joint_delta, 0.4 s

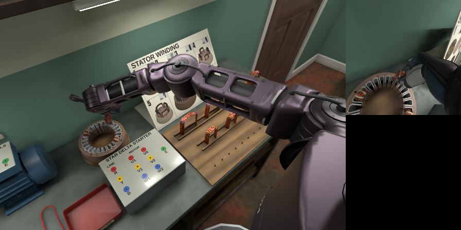R joints 88 16 -112 51 65 -73 132, 682 -177 121, 31 14 -94, 17 -98 -9, 0, tips 13 30 104, 14 45 105, 6 37 58, -8 34 51, -18 34 47. Torso joints 682. Base. Camera 196 145 674, 34 -58 -74, -88 -47 -4

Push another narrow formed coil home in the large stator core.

R501502500504499499502500t502504499i500497500m500500501r500500500l500500500 B500500500
